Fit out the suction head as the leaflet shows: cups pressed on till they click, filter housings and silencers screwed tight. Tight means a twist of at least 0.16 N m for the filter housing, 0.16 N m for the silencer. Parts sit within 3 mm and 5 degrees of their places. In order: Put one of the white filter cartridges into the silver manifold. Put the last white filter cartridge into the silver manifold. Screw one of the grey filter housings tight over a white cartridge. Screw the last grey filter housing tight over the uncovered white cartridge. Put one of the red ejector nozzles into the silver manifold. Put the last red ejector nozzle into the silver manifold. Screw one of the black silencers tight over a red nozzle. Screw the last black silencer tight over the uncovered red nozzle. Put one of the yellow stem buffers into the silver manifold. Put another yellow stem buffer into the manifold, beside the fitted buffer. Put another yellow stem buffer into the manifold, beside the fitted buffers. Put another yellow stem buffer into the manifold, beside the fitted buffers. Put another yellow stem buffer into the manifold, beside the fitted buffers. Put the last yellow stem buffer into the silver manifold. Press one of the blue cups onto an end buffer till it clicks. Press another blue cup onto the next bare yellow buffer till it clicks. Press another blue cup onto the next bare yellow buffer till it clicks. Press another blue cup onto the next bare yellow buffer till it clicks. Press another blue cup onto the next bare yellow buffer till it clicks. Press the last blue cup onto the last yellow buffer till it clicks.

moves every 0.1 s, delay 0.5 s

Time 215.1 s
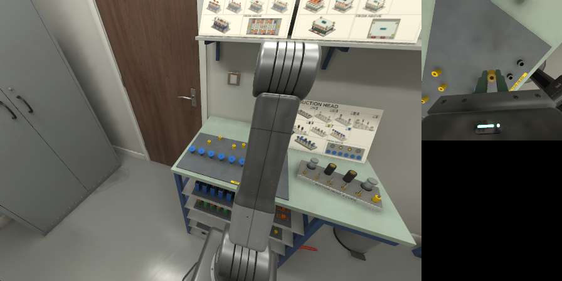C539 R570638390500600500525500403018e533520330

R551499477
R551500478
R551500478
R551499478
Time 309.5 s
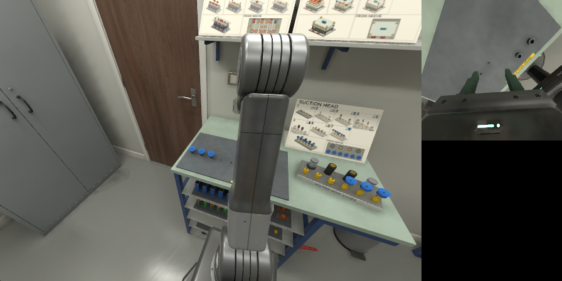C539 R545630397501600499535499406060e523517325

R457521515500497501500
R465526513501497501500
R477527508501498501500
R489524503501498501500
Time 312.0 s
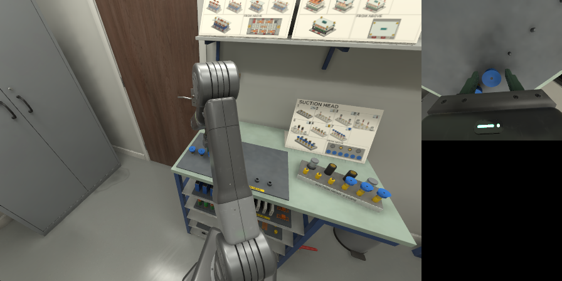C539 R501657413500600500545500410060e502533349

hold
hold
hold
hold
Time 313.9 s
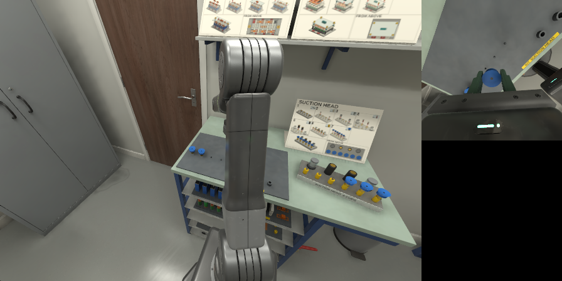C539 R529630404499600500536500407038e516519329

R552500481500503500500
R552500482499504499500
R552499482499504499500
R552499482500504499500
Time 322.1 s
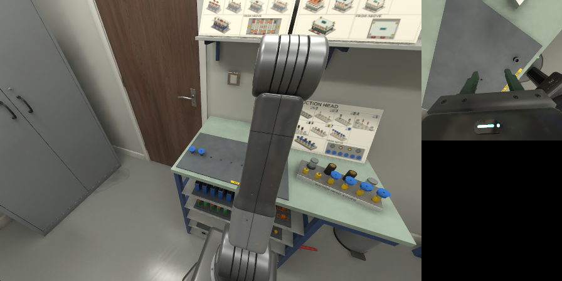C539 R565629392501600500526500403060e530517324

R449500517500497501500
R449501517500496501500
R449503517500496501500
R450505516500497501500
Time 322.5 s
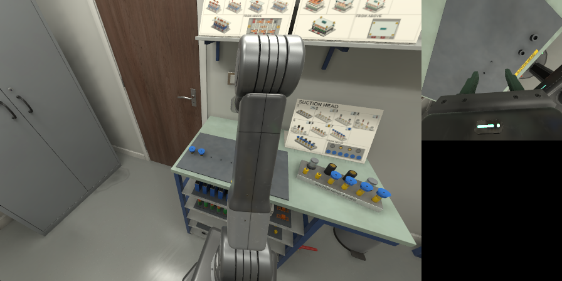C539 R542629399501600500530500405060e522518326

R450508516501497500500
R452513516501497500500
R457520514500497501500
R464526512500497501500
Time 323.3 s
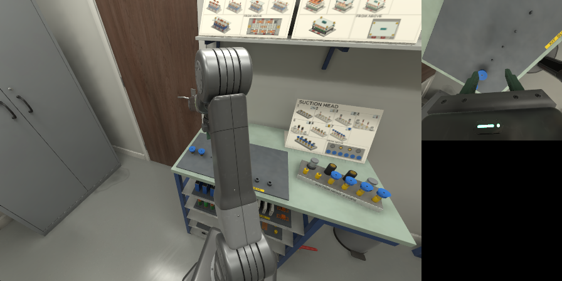C539 R498634415501600500540500408060e504525337

hold
hold
hold
hold
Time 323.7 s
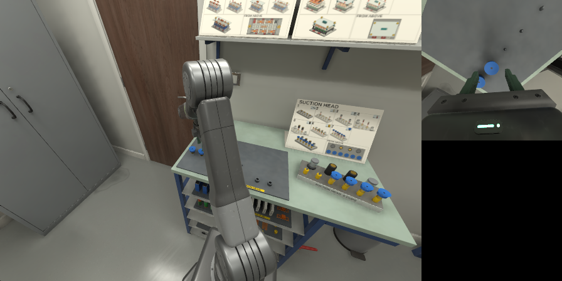C539 R486645418500600500543500410060e497531345

hold
R502499499
hold
hold
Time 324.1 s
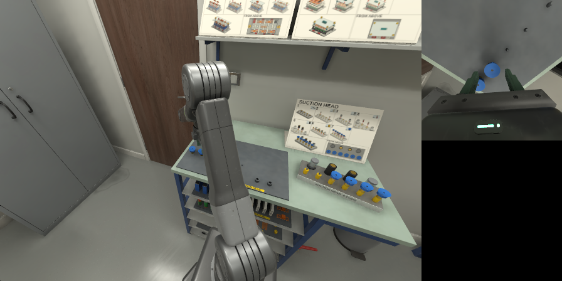C539 R486648419500600500543500410060e497532346

hold
R501504499
R501509499
R501515499
R501518498
R501515498
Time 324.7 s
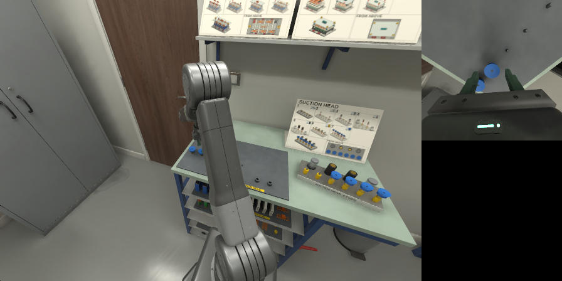C539 R486648419500600500543500410060e497532346

R501509498
R501504499
R500501499
hold
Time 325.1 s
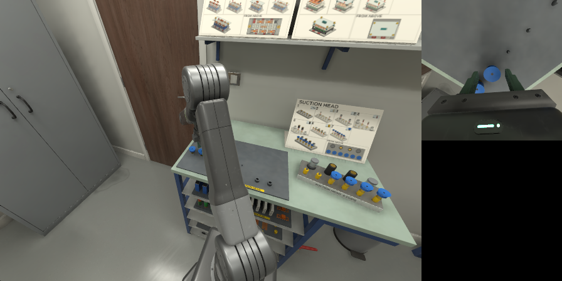C539 R487654419500600500543500410060e496534348

R500499499500500500469
R501499499
hold
hold
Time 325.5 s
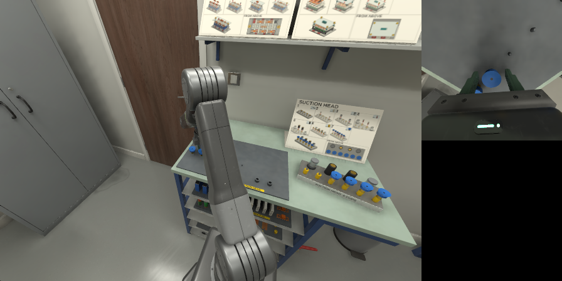C539 R487658419500600500543500410060e495536351

hold
hold
hold
hold
R500492499
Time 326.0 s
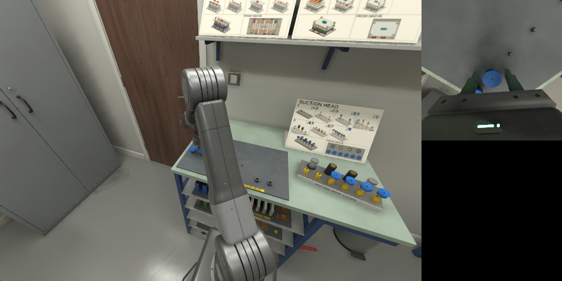C539 R487658419500600500543500410047e495536351

R501483498500501500500
R506468497
R513457495500502500500
R524456491500503500500
R534461488500503500500
R543470485500503500500
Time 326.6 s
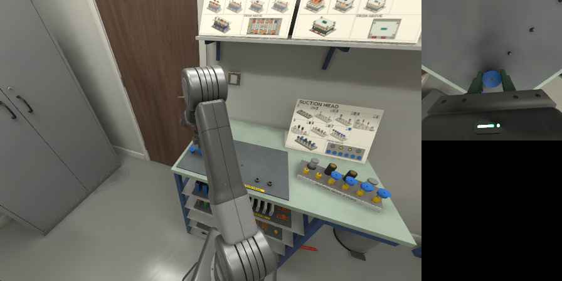C539 R487655418500600500543500410038e496535350

R549478484500503499500
R552485483499503499500
R552490483499503500500
R553495482500503500500
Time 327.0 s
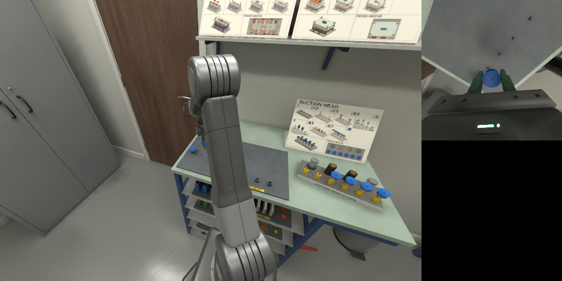C539 R494639416500600500540500408038e501528342

R554498482500503499500
R554499482500503499500
R553499482500503499500
R553499482500503499500
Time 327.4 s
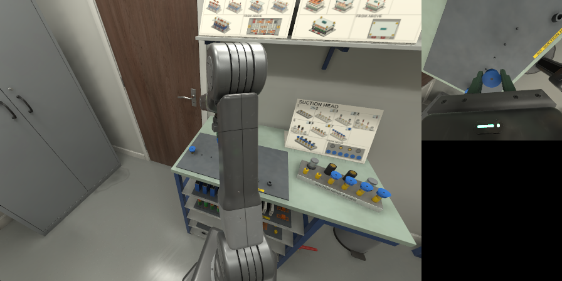C539 R515630410500600500536500407038e511521333

R553499482500504500500
R553499483500504500500
R553500483500503499500
R553500483500503499500
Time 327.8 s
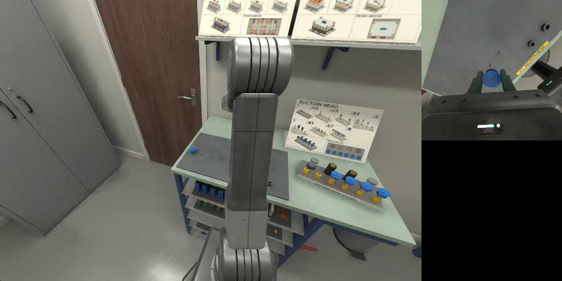C539 R539629402500600500531500405038e520519328

R553499482500503499500
R553499482500503499500
R553500482500503500500
R553500483500503500500
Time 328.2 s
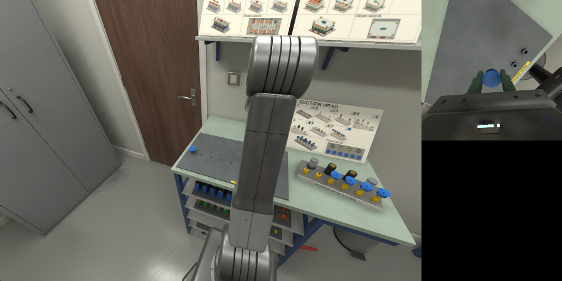C539 R562629395499600500526500404038e529518326

R553500483499503499500
R552500483499503499500
R552501483500503499500
R550503483500503499500
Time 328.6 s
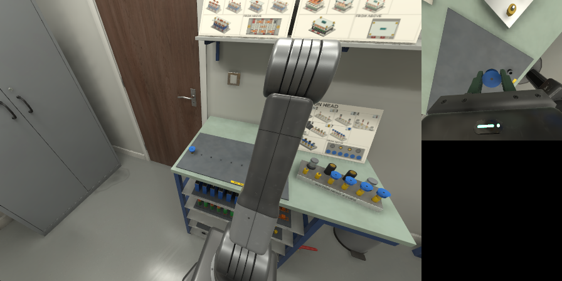C539 R585629387500600500522501402038e538519325

R547505483500503499500
R538507487
R528507490500502500500
R515508495
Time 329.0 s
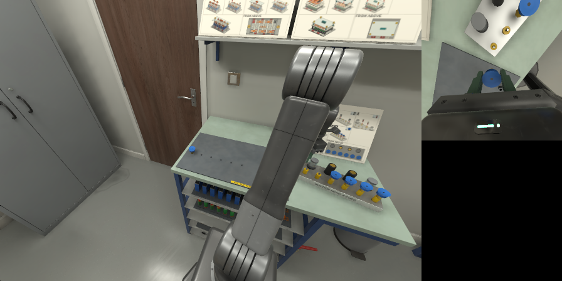C539 R608630380499600500517500402038e549522327

R505508498
R500504499
hold
hold
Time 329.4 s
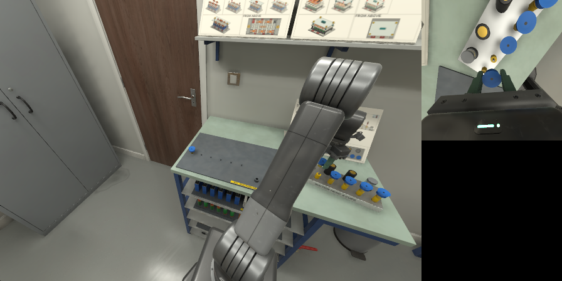C539 R627632374500600500514500401038e560527328

hold
hold
R498499500
R497499500
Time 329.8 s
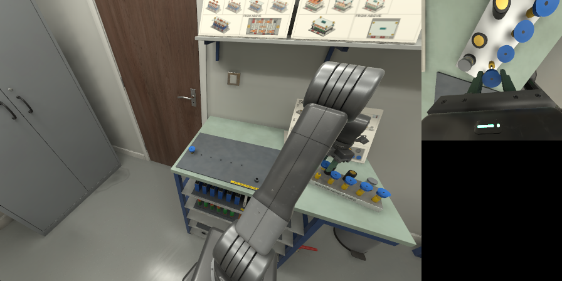C539 R630635373500600500513500401038e564529329

R497499500
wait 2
R499504499
R499510499
R499514499
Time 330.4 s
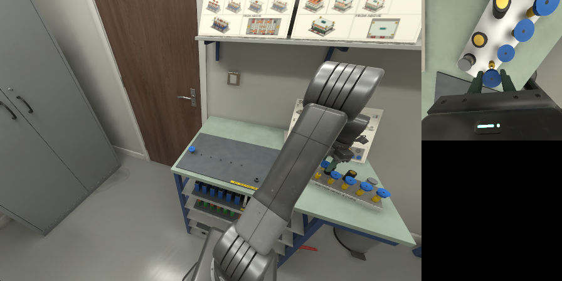C539 R630635373500600500513500401038e564529329

R499516500
R498514500
R498511499
R499509499
R499508499
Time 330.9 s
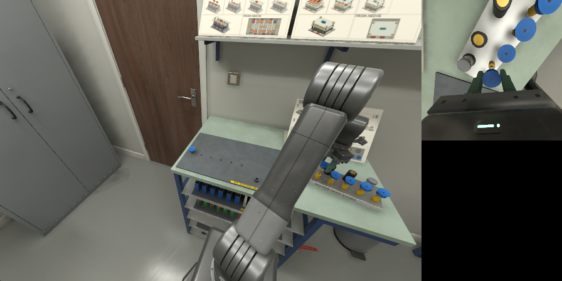C539 R630638373500600500513500401038e564530330

hold
hold
R498501500
R498498500
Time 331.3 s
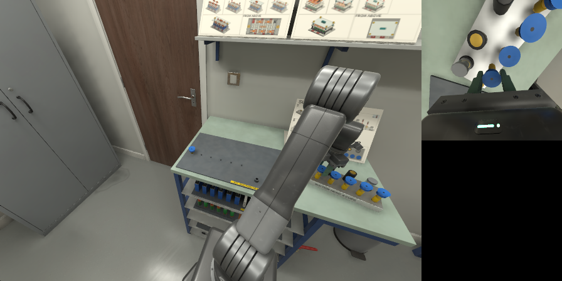C539 R630643373500600500513500401038e566532332

R498497499
hold
hold
R498498499
R498499500500500500514
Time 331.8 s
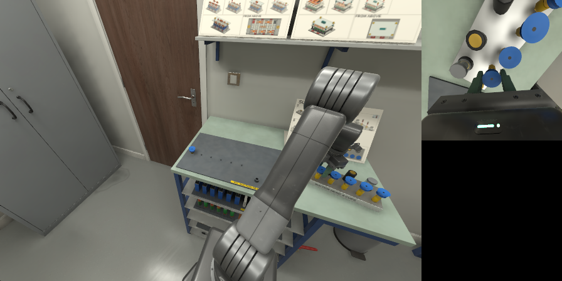C539 R630645373500600500513500401038e567533332

hold
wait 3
R499499499
hold
hold
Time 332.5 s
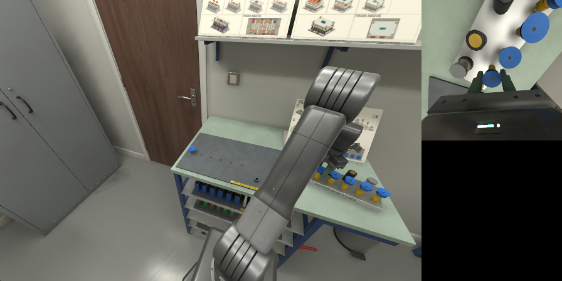C539 R630645373500600500513500401038e566532332

hold
R499492499
R499484500
R496476500500499499500
R491472502500498500500
R476475507500496500500
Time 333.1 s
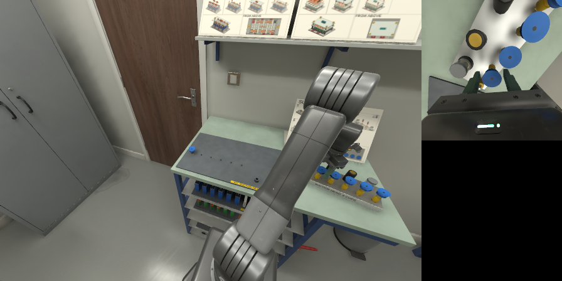C539 R630645373500600500513500401052e567532332

R461482512500494500508
R451488515500493500500
R448492515500493500500
R448496515500493500500
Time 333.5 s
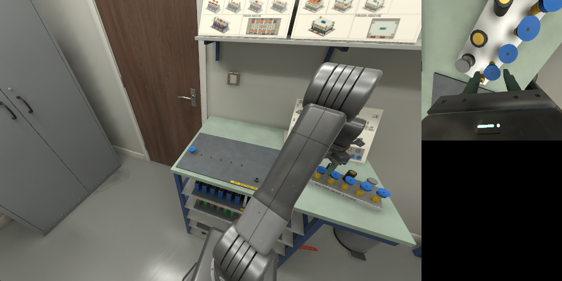C539 R629637373500600500514500401052e564530330

R448497516500493500500
R447498516500493501500
R447499516500493501500
R447499516500492500500
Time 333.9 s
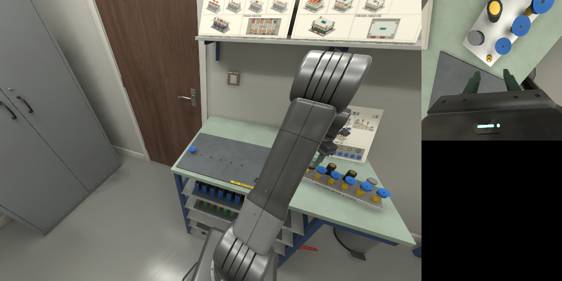C539 R612630379500600500523500403052e554524327

R447499516501492500500
R448499516501493501500
R448499515500493501500
R448500515500493501500
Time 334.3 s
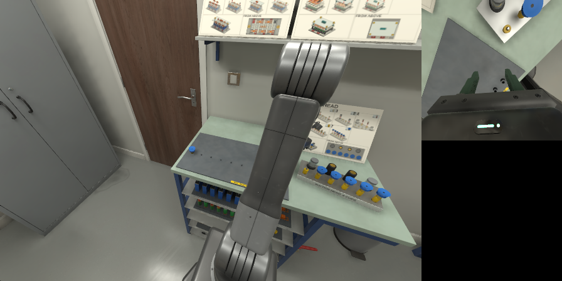C539 R592630385500600500532500405060e542520326

R448500516500493500500
R448499516500492500500
R447499516500492501500
R448499516500493501500
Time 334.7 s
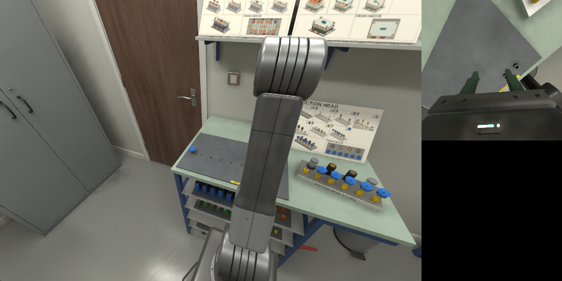C539 R567630394500600500544500410060e532518326

R449500516501493501500
R448500516501493501500
R448499516500493501500
R448500516500492500500
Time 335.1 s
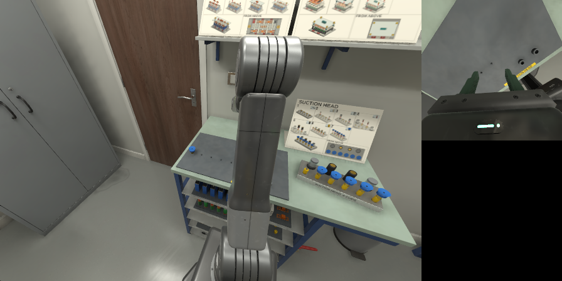C539 R544630401501600500554499416060e524518327

R449500515500492500500
R449502515500493501500
R449504516501493501500
R449509516501493501500
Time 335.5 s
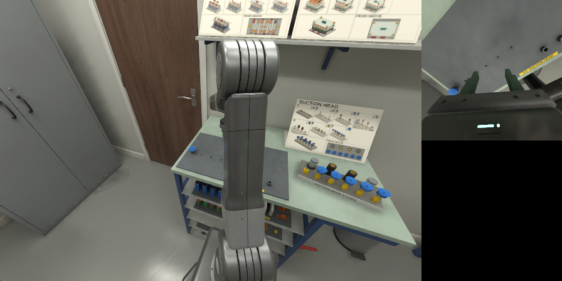C539 R521630408500600500562500422060e515520331

R451513515500493501500
R456520513500493501500
R463526511501493500500
R476527507501494500500
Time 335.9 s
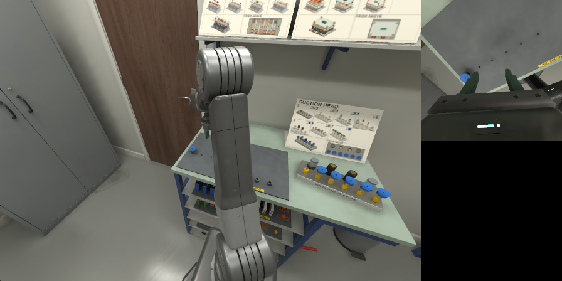C539 R498630416500600500571499429060e506523336

R488525503500496501500
R497518500500498501500
R500511499
R500505498
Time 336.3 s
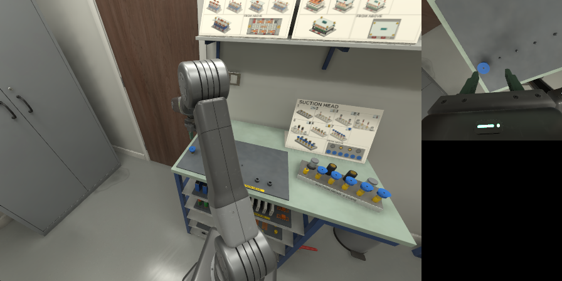C539 R477638422500600500578499438060e495530343

hold
hold
hold
hold
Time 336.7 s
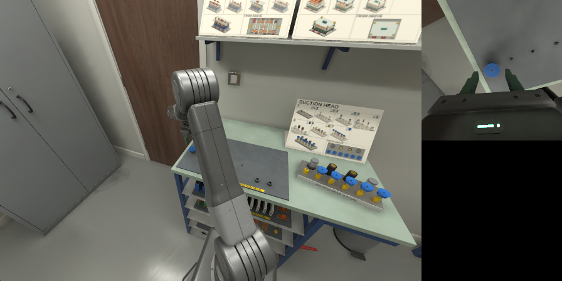C539 R472647424500600500581500442060e490536349

hold
R502498499
R503498498
R502499498
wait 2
R500503499
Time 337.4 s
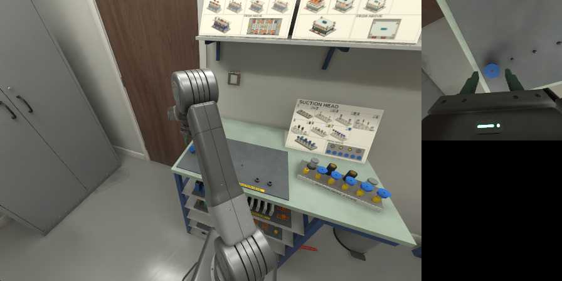C539 R472649424500600500581500442060e490537349

R500508499
R500515500
R500518500
R500516499
R500509498
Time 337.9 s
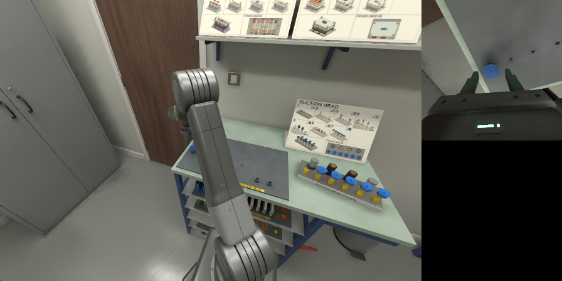C539 R473649424500600500581500442060e490537349

R501504498
hold
hold
R500499499500500500469
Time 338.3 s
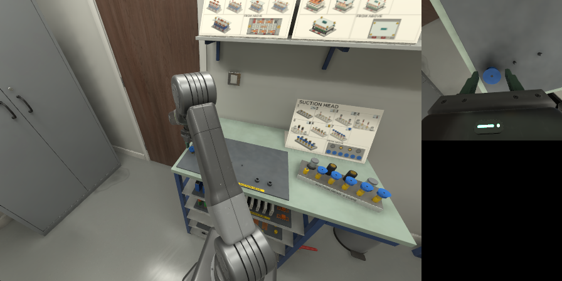C539 R473656424500600500581500442060e489540352

hold
hold
hold
hold
hold
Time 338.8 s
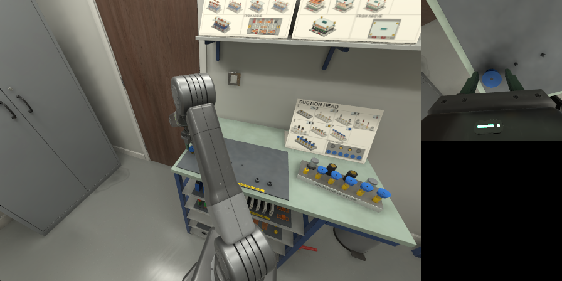C539 R473658424500600500581500442060e488541353

hold
hold
R501493499
R502484498500499500500
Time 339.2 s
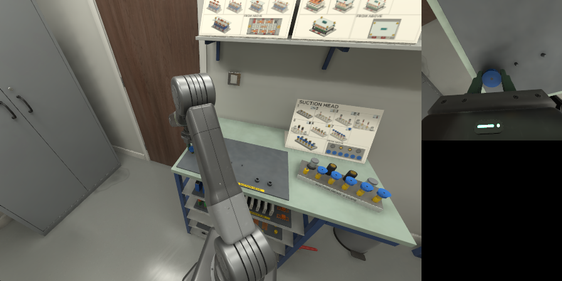C539 R472658424500600500581500442038e488541353

R505470497500496500500
R510460496500494500500
R521458493500493500500
R531461490500492500500
R539468487500492500500
R545476486500492500500
R549484485500492500500
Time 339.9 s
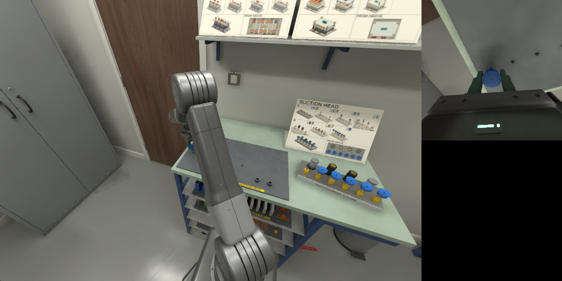C539 R473651423500600500583500444038e490537350

R550489484500492499500
R550493484500491499500
R550496484500491500500
R551498484500492500500
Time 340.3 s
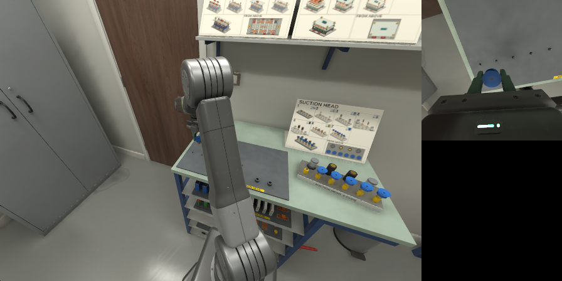C539 R486635420500600500589500454038e499528341

R552499484500492499500
R551499484500492499500
R551499484500492499500
R551499484500492499500
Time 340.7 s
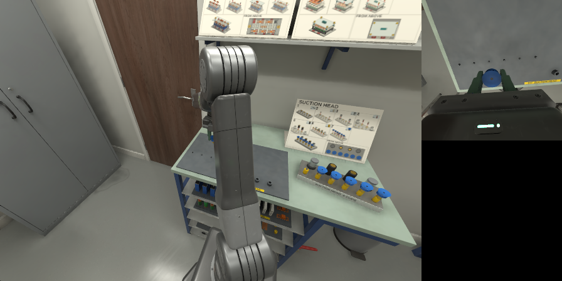C539 R507630414500600500594500466038e509522334

R551500484500492500500
R550499484500492500500
R551499484500492499500
R551499484500492499500
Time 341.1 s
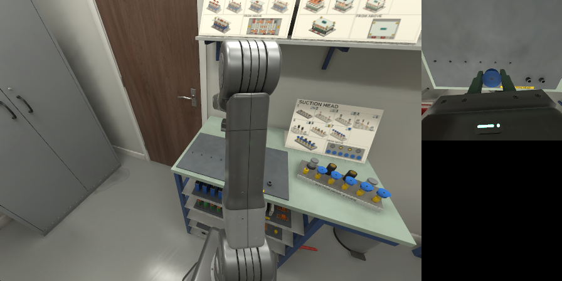C539 R529629407500600500598500478038e518520330

R550499484500492499500
R550499484500492499500
R550499484500492500500
R550500484500492500500
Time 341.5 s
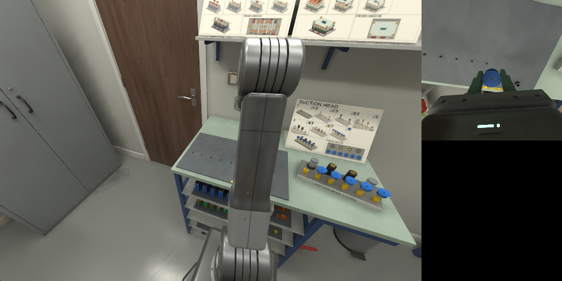C539 R551629400499600500600501490038e526519328

R551501484499492499500
R550501484499491499500
R549501485500492499500
R548503485501492499500
